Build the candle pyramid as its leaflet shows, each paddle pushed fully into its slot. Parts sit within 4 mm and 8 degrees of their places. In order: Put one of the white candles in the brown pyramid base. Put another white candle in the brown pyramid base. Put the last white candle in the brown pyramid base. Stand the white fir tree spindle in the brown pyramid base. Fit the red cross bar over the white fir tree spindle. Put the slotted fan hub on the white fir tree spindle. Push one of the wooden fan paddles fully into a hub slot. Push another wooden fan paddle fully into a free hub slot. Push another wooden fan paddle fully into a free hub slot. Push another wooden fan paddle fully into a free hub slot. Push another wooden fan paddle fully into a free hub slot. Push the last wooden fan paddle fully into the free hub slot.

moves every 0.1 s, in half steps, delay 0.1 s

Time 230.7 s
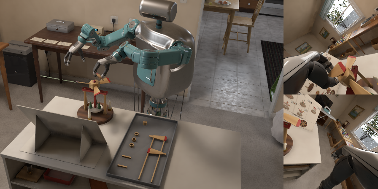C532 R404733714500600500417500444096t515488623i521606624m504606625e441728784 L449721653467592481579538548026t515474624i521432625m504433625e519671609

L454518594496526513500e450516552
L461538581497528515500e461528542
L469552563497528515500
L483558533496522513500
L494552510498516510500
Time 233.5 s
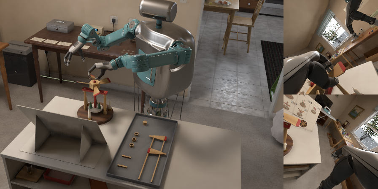C532 R404733714500600500417500444096t515488623i521606624m504606625e440728784 L438735670448584483580554525026t515474624i521432625m504433625e507682620

L503500485
L504500482
L504500482
hold
hold
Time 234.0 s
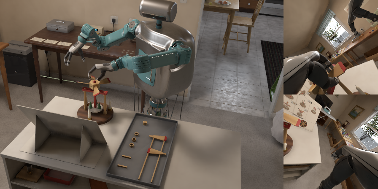C532 R404733714500600500417500444096t515488623i521606624m504606625e440728784 L439735666448584483580554525026t515474624i521432625m504433625e509682617

hold
hold
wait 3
Lt501496499i500504499m500501500
Lt501500500i500501500m500501500
Lt500501500i500499500m500499500
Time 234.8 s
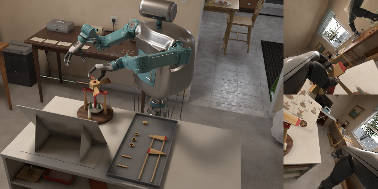C532 R404733714500600500417500444096t515488623i521606624m504606625e440728784 L439735666448584483580554525027t515474624i521432625m504433625e509682617

Lt500501500i500498500m500498500
Lt500502500i500497500m500497500
Lt500503500i500497500m500496500
Lt500506500i500494500m500492500
hold
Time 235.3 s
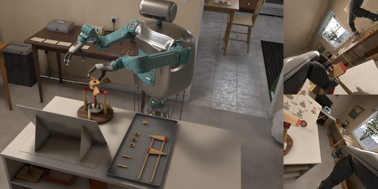C532 R404733714500600500417500444096t515488623i521606624m504606625e440728784 L439735666448584483580554525033t515477624i521429626m504431626e509682617

Li500497500
hold
L507490501
L515472503e506476495
L520450503501502497500e511460495
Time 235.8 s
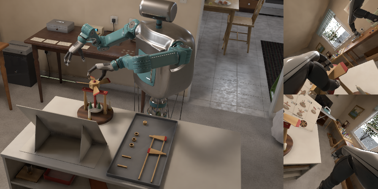C532 R404733714500600500417500444096t515488623i521606624m504606625e440728784 L440734666448584483580554525043t515482624i521424626m504424626e510682616

L514434502501508493500e523448484
L513438491497518481500e542438467
L519450477495532469500
L535472467493542461500
L550490457491548460500
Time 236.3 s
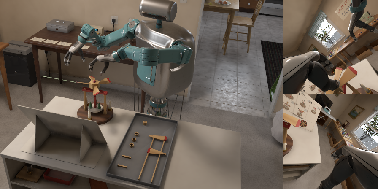C532 R404733715500600500417500444096t515488623i521606624m504606625e441727784 L446720664460591489591541510043t515482624i521424626m504424626e518668610

L563506447491550464500
L571520441491552469500e601472455
L576532438491550473500
L578540437490546476500
L577546440492544480500
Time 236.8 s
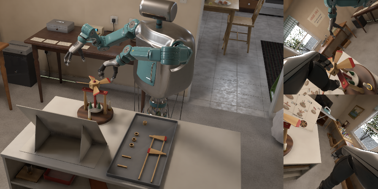C532 R404733714500600500417500444096t515488623i521606624m504606625e441727784 L464725650484598492593513465043t515482624i521424626m504424626e543659598

L577550440494544483500
L577554440493542486500
L577556440493540486500e571562472
L577558440494542488500e568568479
L579558439495542489500e570558487
